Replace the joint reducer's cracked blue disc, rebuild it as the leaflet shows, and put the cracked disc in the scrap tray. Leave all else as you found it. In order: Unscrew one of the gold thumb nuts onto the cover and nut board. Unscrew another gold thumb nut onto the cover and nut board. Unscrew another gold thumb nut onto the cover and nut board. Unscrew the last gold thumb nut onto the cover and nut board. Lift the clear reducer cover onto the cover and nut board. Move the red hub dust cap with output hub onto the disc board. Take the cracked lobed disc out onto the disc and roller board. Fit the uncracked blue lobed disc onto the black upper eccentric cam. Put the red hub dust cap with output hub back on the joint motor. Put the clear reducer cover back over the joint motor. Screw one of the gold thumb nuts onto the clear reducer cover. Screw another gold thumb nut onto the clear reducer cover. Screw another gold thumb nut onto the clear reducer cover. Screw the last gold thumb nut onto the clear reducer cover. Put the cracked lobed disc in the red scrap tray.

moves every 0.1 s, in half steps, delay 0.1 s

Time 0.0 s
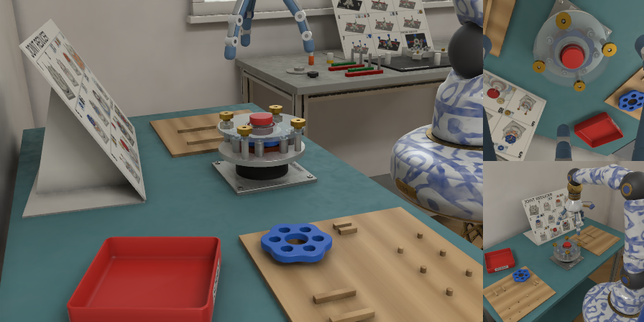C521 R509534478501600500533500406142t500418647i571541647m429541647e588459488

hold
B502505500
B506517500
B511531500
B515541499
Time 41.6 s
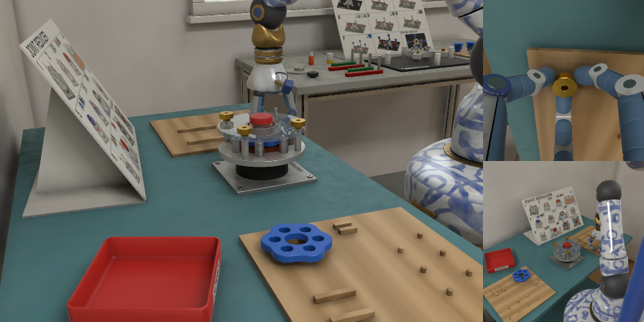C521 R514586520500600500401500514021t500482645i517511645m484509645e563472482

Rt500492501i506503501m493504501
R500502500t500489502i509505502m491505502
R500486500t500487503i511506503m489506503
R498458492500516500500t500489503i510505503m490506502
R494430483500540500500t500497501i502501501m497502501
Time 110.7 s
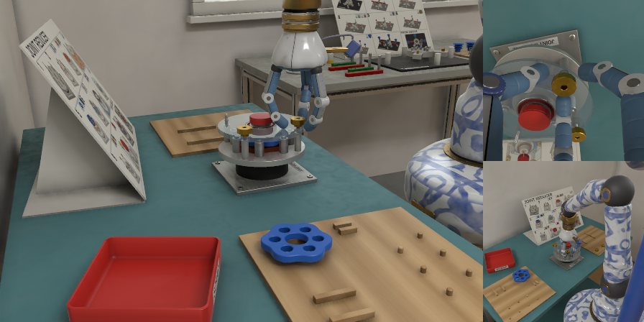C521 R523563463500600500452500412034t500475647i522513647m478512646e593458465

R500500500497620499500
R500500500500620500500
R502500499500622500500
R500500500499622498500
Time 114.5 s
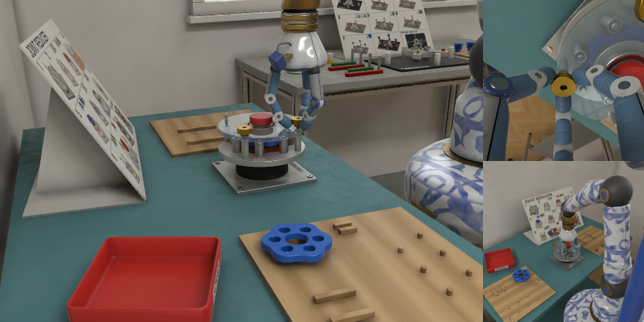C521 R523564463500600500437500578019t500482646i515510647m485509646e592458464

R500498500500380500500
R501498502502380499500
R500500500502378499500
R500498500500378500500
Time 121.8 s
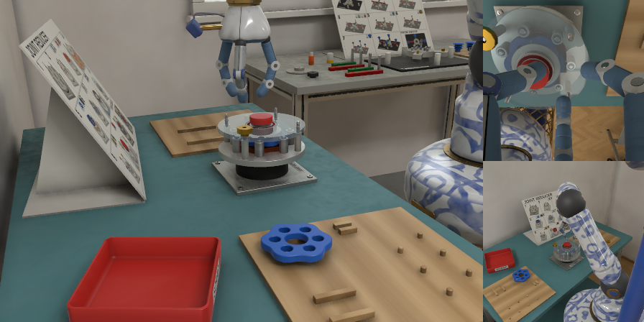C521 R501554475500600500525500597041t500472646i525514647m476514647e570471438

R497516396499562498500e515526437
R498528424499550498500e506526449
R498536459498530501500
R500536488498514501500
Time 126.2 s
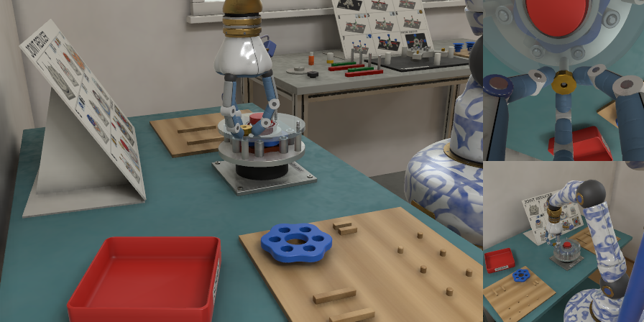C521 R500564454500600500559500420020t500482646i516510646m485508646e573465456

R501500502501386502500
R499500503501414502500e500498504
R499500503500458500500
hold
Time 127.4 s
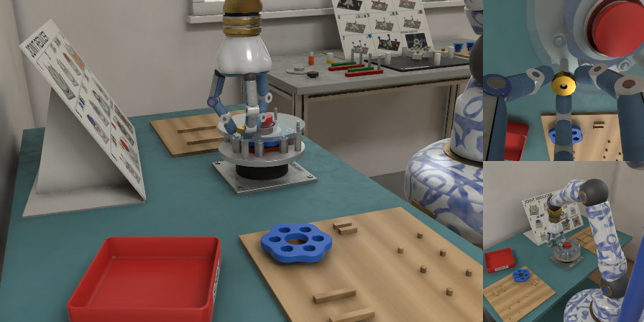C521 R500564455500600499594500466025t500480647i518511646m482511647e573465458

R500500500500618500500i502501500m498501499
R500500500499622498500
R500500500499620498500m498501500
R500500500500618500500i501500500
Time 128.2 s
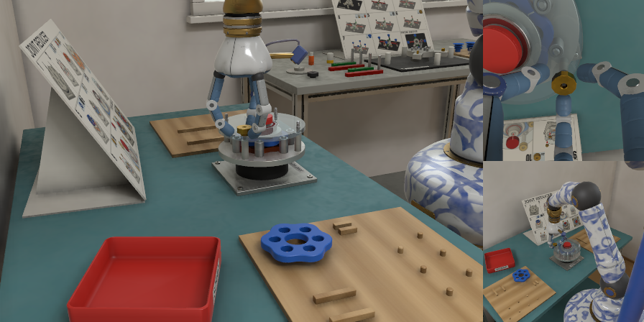C521 R500564455500600500448500415033t500475647i521512646m479512647e574466450

R501500502499622498500
R500500500499620498500e497508469
R499500498500620500500
R500500500500620500500
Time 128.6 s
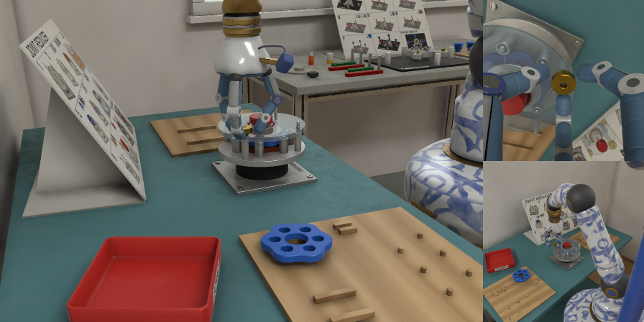C521 R500564455500600500401500487033t500475647i521512646m479513647e574467445

R500500500498620501500
R500500500498620501500e500514465
R502500499500618500500
R500502500500618500500
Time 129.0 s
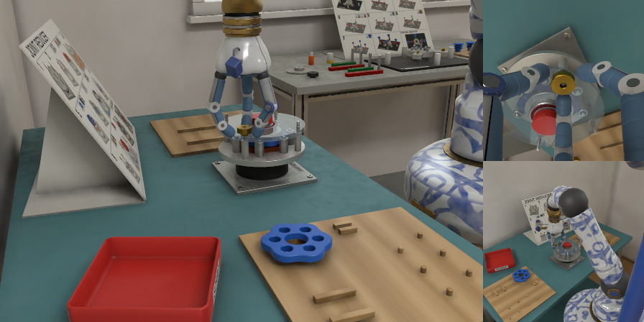C521 R500564455500600500429500570033t500475647i521512646m479513647e573469438

R501502502500620500500
R500500500500620500500e495524458
R500500500500618500500
R500502500498614501500m499500500
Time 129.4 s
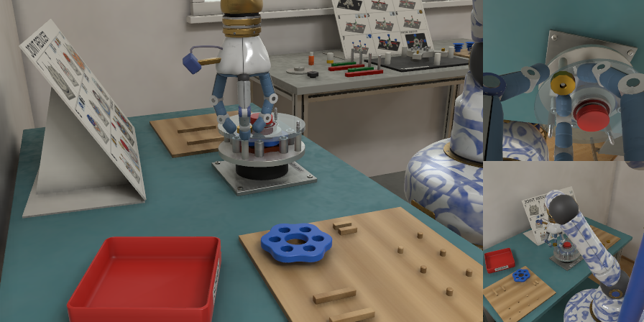C521 R500564454500600500510500599033t500475647i521512646m479513647e573474430

R500500500498600501500
R500500500500562500500e496520474
hold
hold
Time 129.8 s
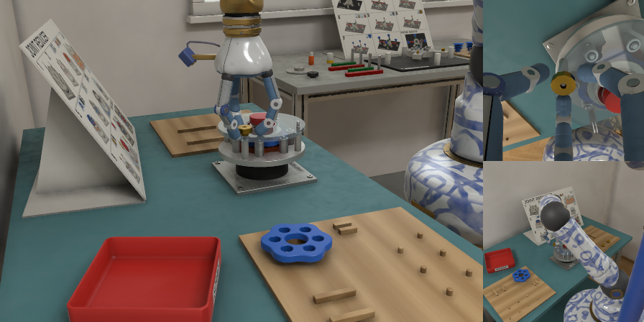C521 R500564454500600500564500577033t500475647i521512646m479513646e572479423

R500500500500500500500
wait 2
Rt500503500i498499500m502499500
Rt500505500i496498500m504498500
Rt500505500
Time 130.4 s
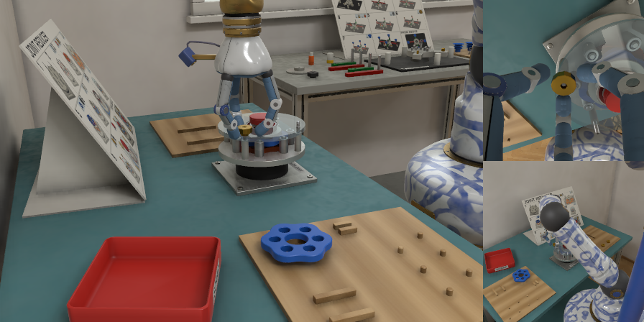C521 R500564454500600500564500577031t500477647i520512646m479512646e572479423

Rt500505500i496498500m504498500
Rt500505500i496498500m504498500
Rt500500499i499499500m504497500
Rt500503499i497498499m503498499
R501502502t500508496i491495495m508495495
Rt500513494i486492492m513492492
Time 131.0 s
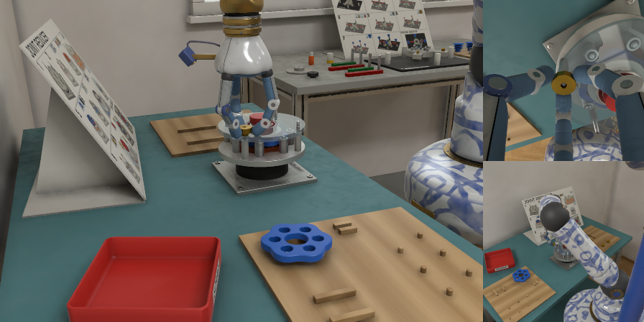C521 R500563454500600500564500577023t500480647i517510647m483510647e572479423

Rt500513494i485491492m514492492
R500500500500492500500i486492493
R500498500500454500500
R500498500500414500500
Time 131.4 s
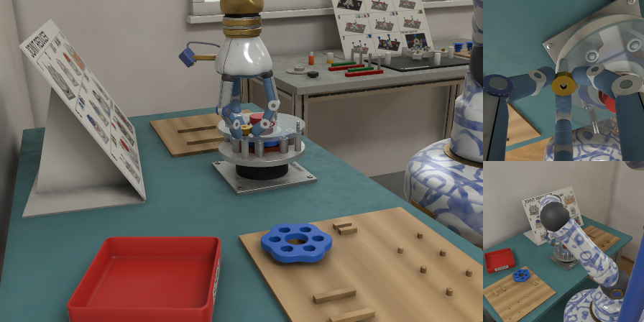C521 R500564454500600500562500578020t500482646i516509646m484509646e572479423

R501498502500390500500i487491493
R501498502500382500500
R500498500500380500500e506478536
R500498500500380500500
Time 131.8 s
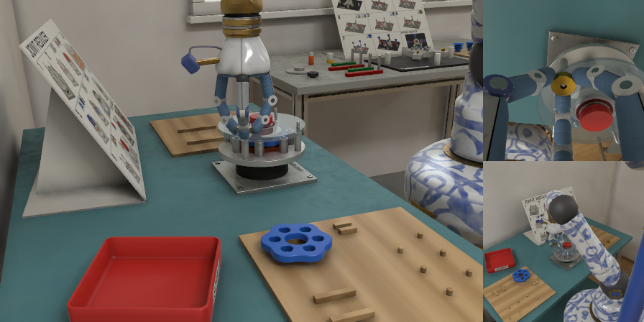C521 R500564454500600500493500600020t500482646i515510646m484508646e573473431

R501498502501378502500
R501498502501380502500i488490493m514494493
R500498500502380499500
R498498501502378499500
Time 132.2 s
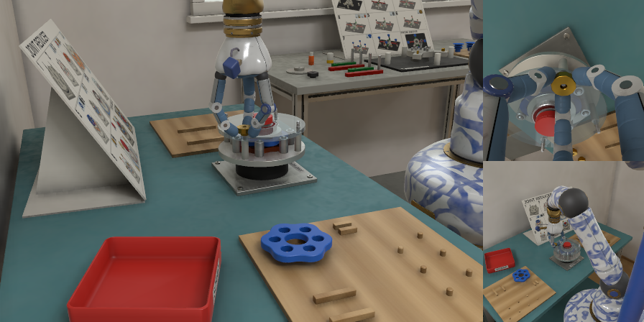C521 R500564454500600500418500557020t500482646i515510646m484508646e574469439

R499498503500380500500e501492525
R501498502500380500500
R500498500500380500500
R500498500500382500500
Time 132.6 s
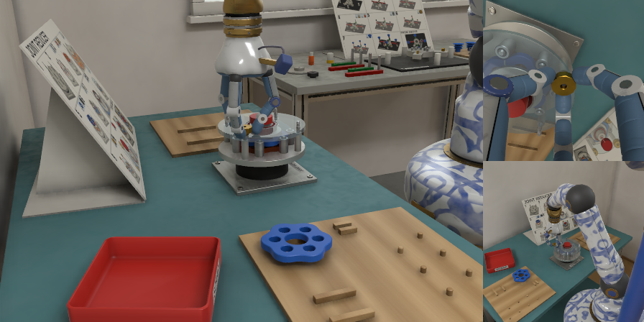C521 R500564455500600500405500470020t500482646i516509646m484509646e574467445

R500498500500380500500
R498498501501380502500
R498498501501380502500
R500498500502380499500
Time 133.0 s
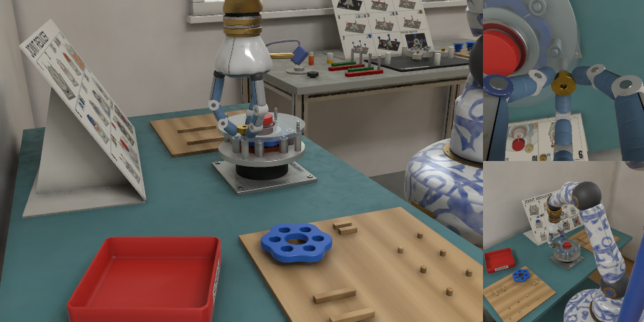C521 R500564455500600500463500407020t500482646i516509646m484509646e574466451

R500498500502378499500e498498513
R501498502500378500500
R501498502500378500500
R500498500501380502500
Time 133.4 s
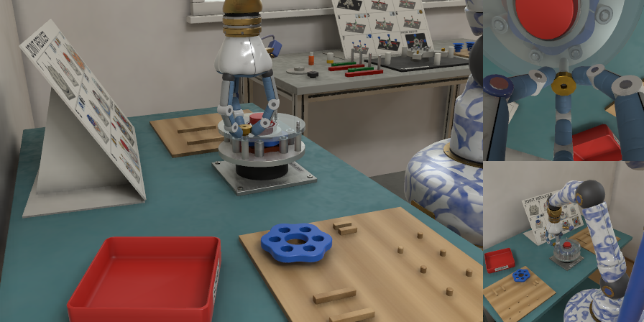C521 R500564455500600500549500413020t500482646i516509646m484509646e573465455

R500498500501384502500
R501498502500394500500i488489493m514494493
R501498502500436500500
R501498502500476500500
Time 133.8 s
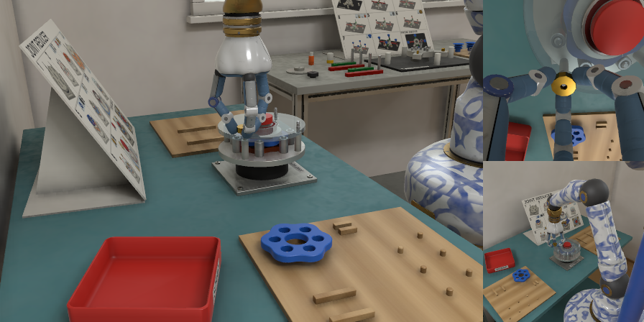C521 R500564455500600500598500479020t500482646i515510646m484509646e573465459

hold
hold
Rt500509496i491492495m511495495
R500498500500504500500t500503499i497497499m504498499
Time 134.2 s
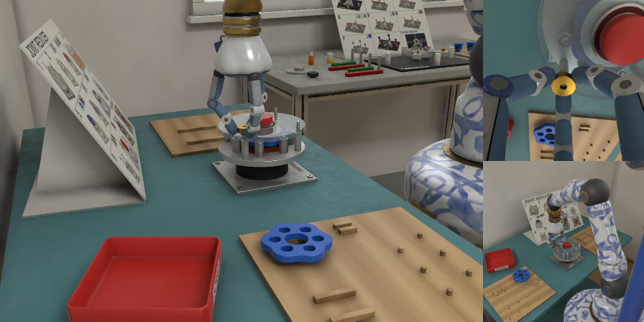C521 R500564455500600500600500490020t500482646i515509646m484509646e573465459

R500498500500506500500t500499500i501500500m499500500
R500500500500512500500t500499500i501501500m499501500
R500500500500546500500t500498499i501501499m499501499
R500500500500586500500t500498499i502501499m498501499
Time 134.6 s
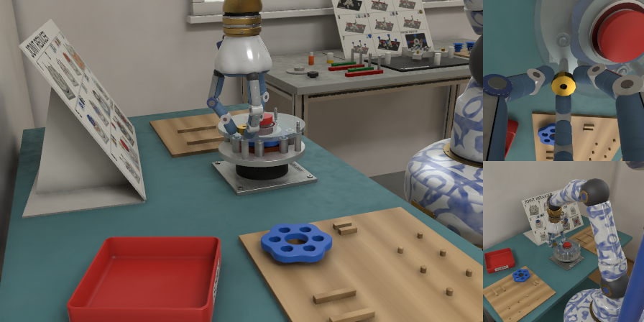C521 R500564455500600500598500481024t500480647i517510646m482510646e573465459

R500500500500608500500t500496500i503502500m497501500e502500480
R500500500498616501500
R500500500498618501500i503501501
R501500502499622498500t500498500
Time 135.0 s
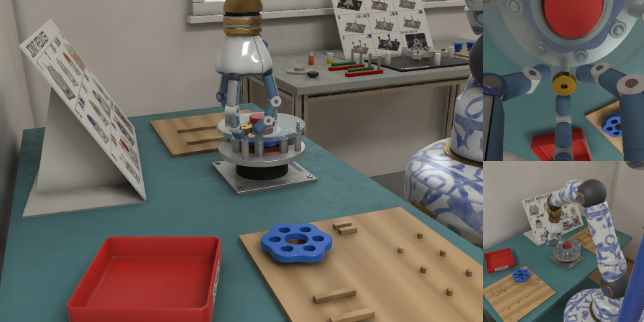C521 R500564455499600500555500416031t500477646i520512646m480512646e573465456

R500500500499622498500m499501500
R499500498500622500500e500504474
R500500500500620500500
R502500499500620500500
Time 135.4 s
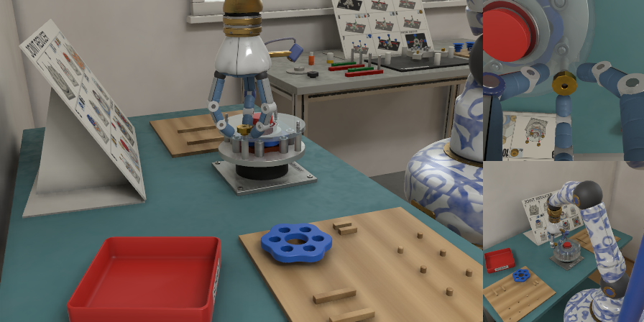C521 R500564455500600500468500405033t500475646i521512647m479512646e574465452

R500500500498618501500
R500500500498620501500
R500500500499620498500e498510471
R500500500499622498500
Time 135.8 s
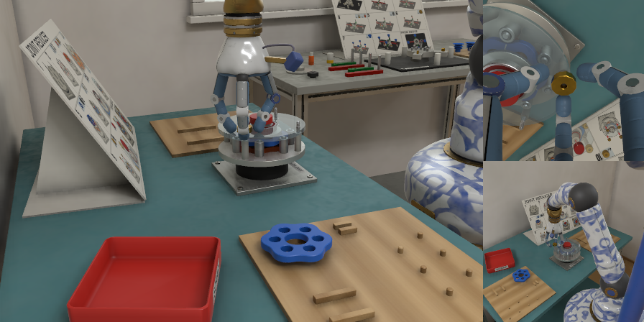C521 R500564455500600500406500466033t500475646i521512647m479513646e574466447

R500500500500620500500
R500500500498620501500
R500500500498618501500e500514465
R500500500500620500500
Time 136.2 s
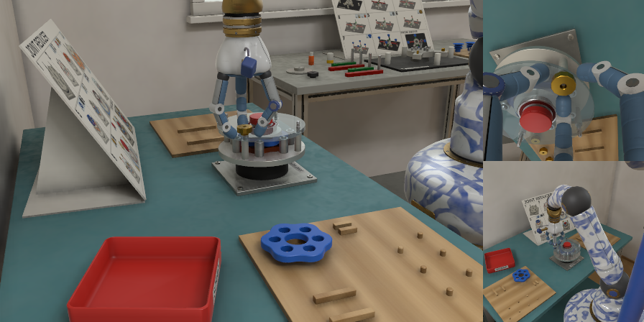C521 R500564455500600500415500552033t500475646i521512647m479513646e574468441

R502500499500620500500
R500500500500622500500
R500500500500620500500e494524457
R500500500500618500500
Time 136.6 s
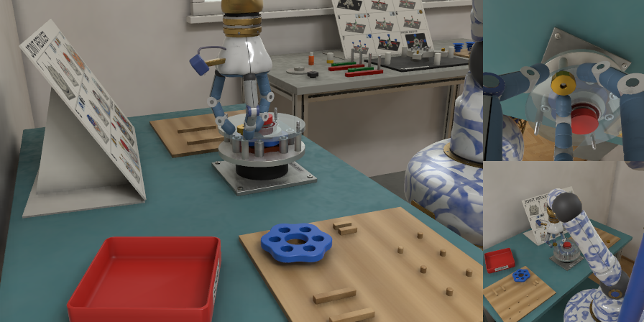C521 R500564455500600500488500599033t500475646i521512647m479513646e573472433

R500500500500614500500
R500500500498600501500
R500500500500562500500
R500500500500522500500
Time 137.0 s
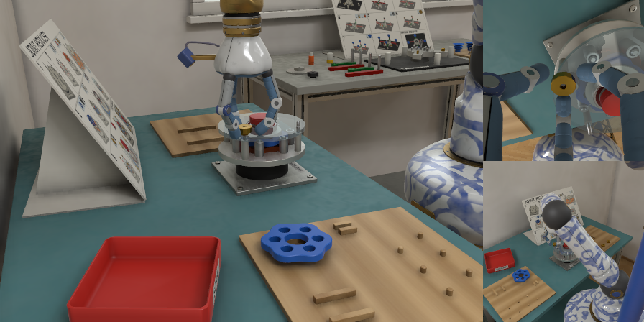C521 R500564454500600500561500579033t500475646i521512647m479513646e572477425

hold
R501500502500500500500
Rt500502500i497499500m502499500
R500500500t500504500i495498500m504498500
hold
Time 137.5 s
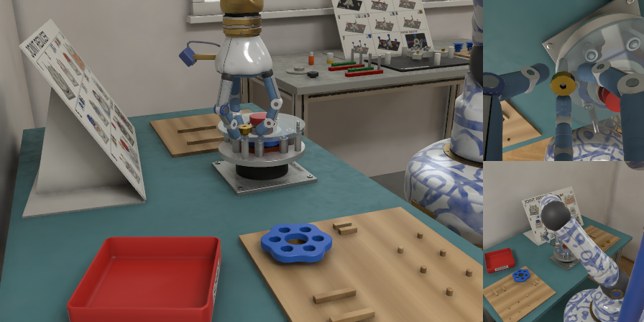C521 R500564455500600500564500577033t500475646i521512647m479512646e572478424

Rt500504500i495497500m504498500
Rt500504500i496497500m504498500
Rt500504500i500500499m504498500
Rt500501499i497498498m502499499
Rt500505497i491494495m507495496
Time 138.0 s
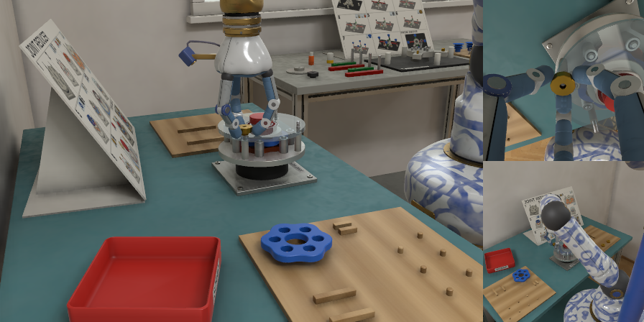C521 R500563455500600500564500577023t500480647i517510647m483510647e572478424

Rt500509495i485491492m512492493
Rt500508497i488493495m509494495
R500500500500492500500i489494495
R500500500500454500500e502492511
R500500500500414500500i489494495m510494495
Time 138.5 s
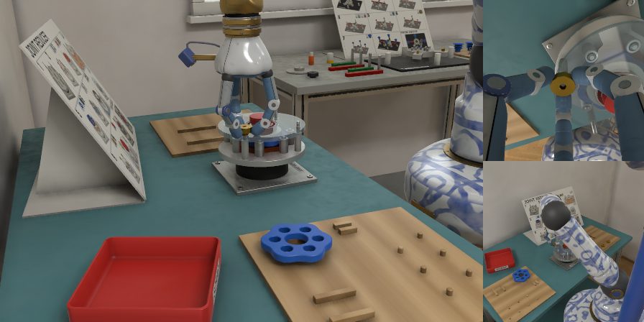C521 R500564455500600500559500581021t500481646i515509646m484509646e572478424

R502500499500390500500t500508497m511495495
R502498499500382500500t500509496i488491493m513495494
R502498499500380500500t500511495i487490492m514494493
R500500500500380500500i486490492e503480536
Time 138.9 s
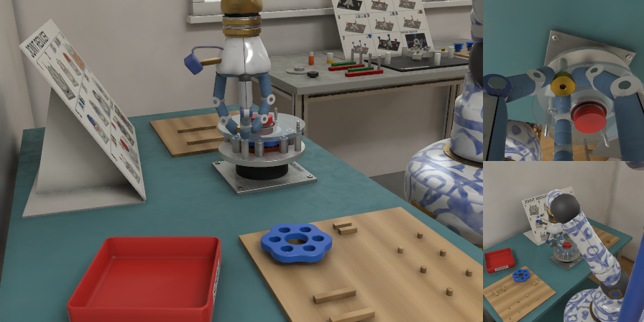C521 R500564455500600500482500598020t500481646i515509646m484509646e573473431

R500498500500380500500m514493493
R501498502502380499500
R501498502500378500500
R501498502500380500500
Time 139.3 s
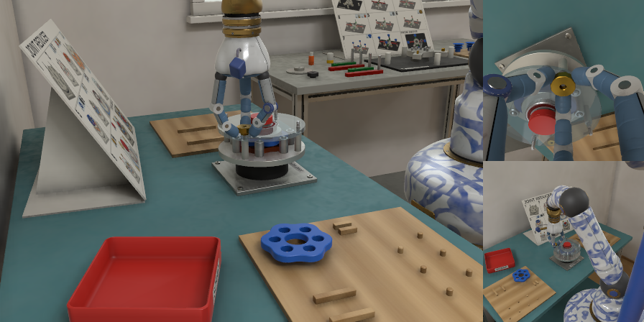C521 R500564454500600500412500547020t500482646i515509646m484509646e573469439

R501498502500382500500
R501498502501380502500e502494522
R501498502500380500500
R501498502502382499500
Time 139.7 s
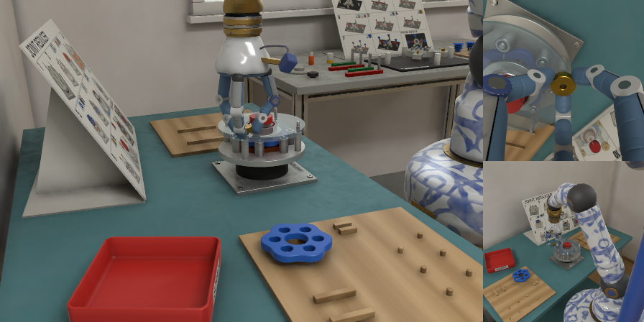C521 R500564454499600500408500460020t500482646i515509646m484509646e574467446

R499498503502380499500
R499498503501378502500
R499498503501378502500t500510496i486489492m515494493
R498498501500380500500
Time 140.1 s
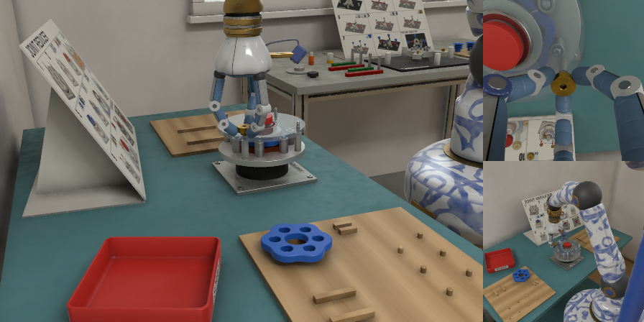C521 R500564455500600500473500404020t500482646i515509646m484509646e574466451

R498500501502378499500
R499500503501380502500
R500498500500382500500e500498512
R498498501500382500500
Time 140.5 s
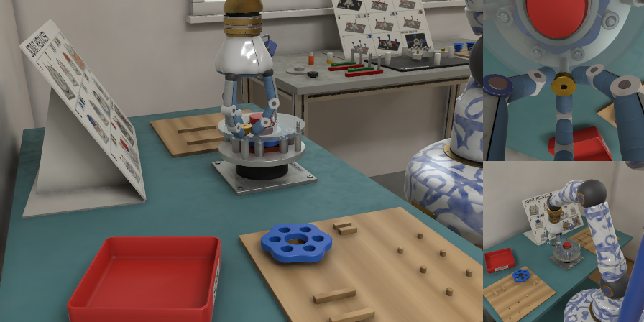C521 R500564455500600500559500420020t500482646i515509646m485510646e574465456

R498500501500386500500
R501500502501396502500
R500500500501434502500
R500498500500476500500
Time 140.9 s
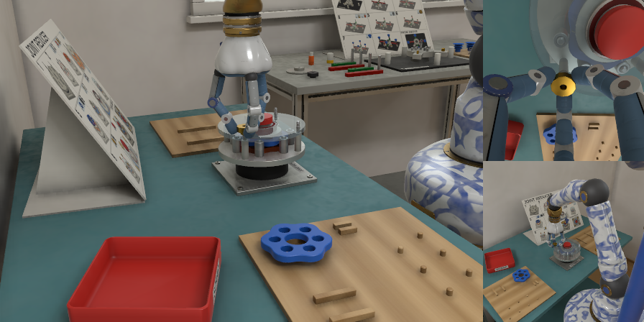C521 R500564455500600500599500485020t500482646i515509646m484510646e573465459

Rt500508496i488492493m512494493
hold
Rt500506497i491493495m509495495
Rt500502499i497498499m503499499
R498500501500502500500t500499500i501500500m500500501
R498500501500504500500t500499500i501501500m499501500
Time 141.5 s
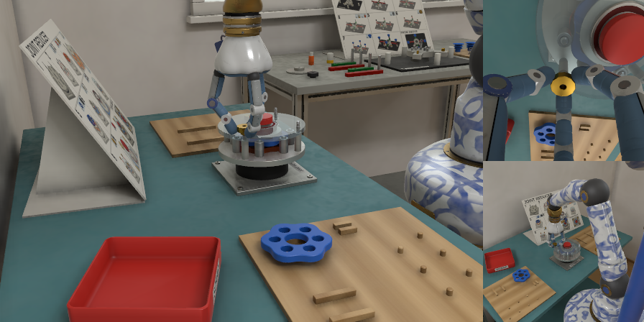C521 R500564455500600500599500490021t500481646i515509647m484510646e573465459

R500500500500512500500t500498500i502500500m499501500
R500500500500548500500t500498500i502501500m499501500
R500500500500586500500t500496500i503502500m497502500
R500500500500608500500t500497500m496502500
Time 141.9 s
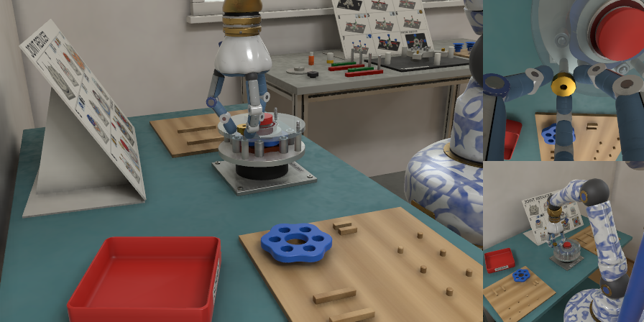C521 R500563455500600500596500474026t500479646i518510647m482512647e573465458

R502500499500616500500i503502500m497501500
R502500499498620501500t500499500e502502477
R500500500498620501500
R500500500499620498500i501500500
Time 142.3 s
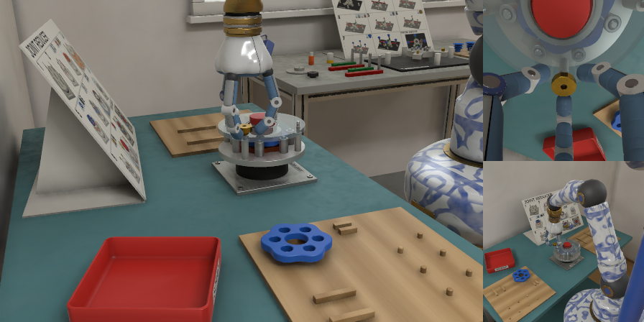C521 R500564455500600500544500410033t500476646i521513647m479513647e574465455

R500500500499622498500
R500500500500620500500
R500500500500620500500
R500500500498620501500e499506472
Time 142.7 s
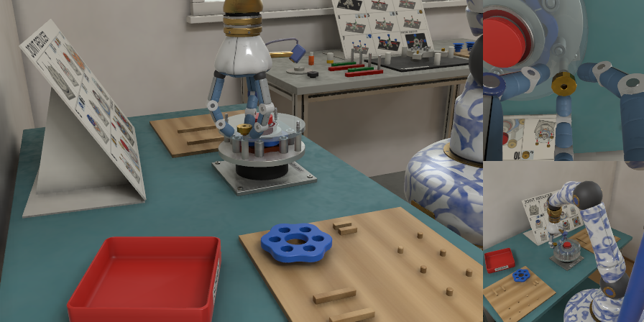C521 R500564455500600500458500409033t500476646i521513647m479513647e574466451

R500500500498620501500
R500498500500620500500
R498498501499618498500
R500500500497620499500
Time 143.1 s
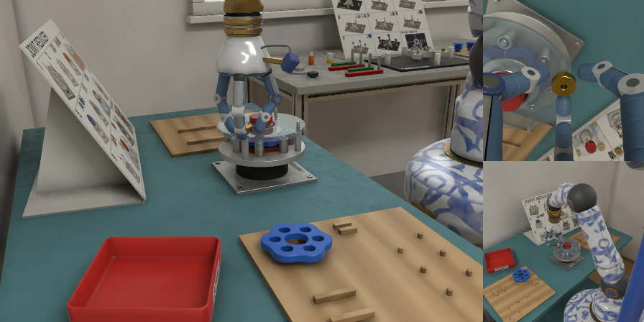C521 R500563455500600501403500476033t500476646i522513647m479513647e574467445

R502500499500622500500e500512465
R500500500500620500500
R499500498500618500500
R501500502500622500500
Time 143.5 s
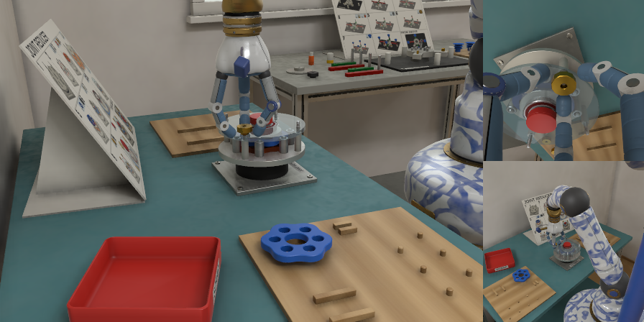C521 R500563454500600500421500561033t500476646i522513647m479513647e574469439

R500500500500620500500e498520459
R500502500498620501500
R500500500500620500500
R501500502500614500500
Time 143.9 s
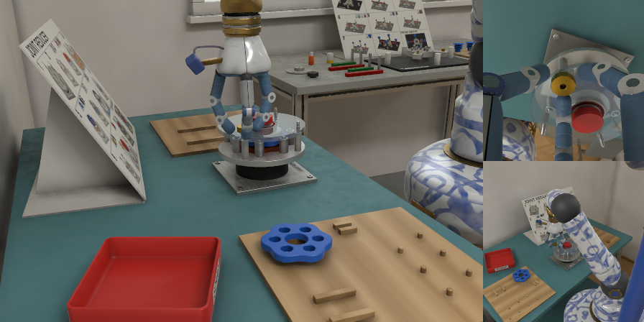C521 R500564454500600500499500600033t500476646i522513647m479513647e573473431

R500500500500602500500e494528459
R500500500500562500500
R502500499500522500500
R500500500
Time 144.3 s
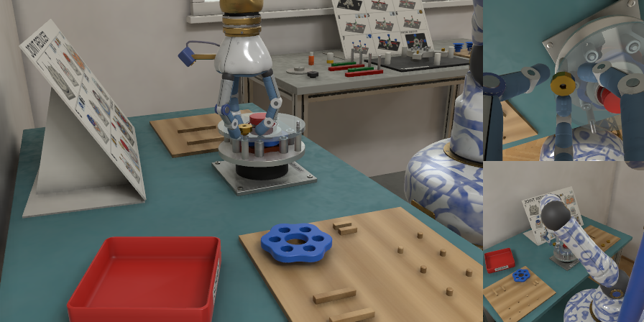C521 R500563454500600500563500578033t500476646i522513647m479513647e572478423

hold
Rt500502501i497498500m502498500
Rt500504501i495497500m504497500
Rt500504500m504497500
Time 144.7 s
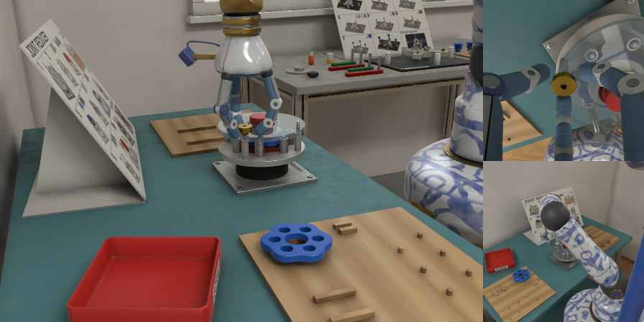C521 R500563454500600500564500577033t500476646i521512647m479513647e572478423

Rt500506500i495497500m505497500
Rt500506500i495497500m505497500
Rt500501499i498499499m501499499
Rt500505497i493496496m507496496
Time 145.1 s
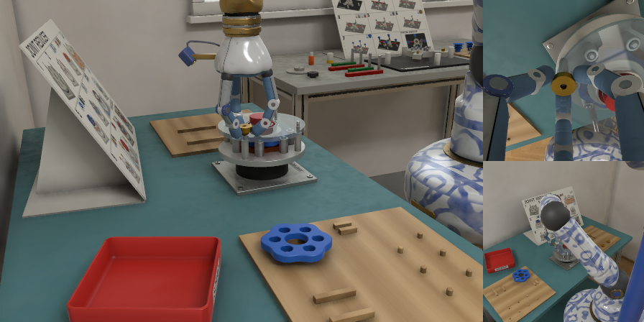C521 R500563454500600500564500577023t500481647i517510648m483510647e572478423

Rt500509495i487492492m512493493
R500500500500492500500t500512495i484491491m516491492
R500500500500454500500m515491492
R500498500500414500500t500511495
